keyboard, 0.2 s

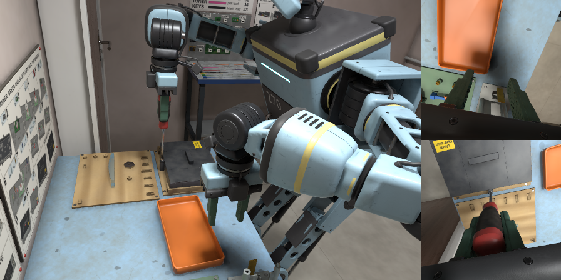R -100 355 777, -3 100 -1, 29 0 -96, 29. L 71 439 479, 0 100 0, 96 0 28, 50. Base. Camera 1399, 4 48 88, 100 -9 0

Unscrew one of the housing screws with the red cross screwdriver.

R> d1 s1 q25 x29
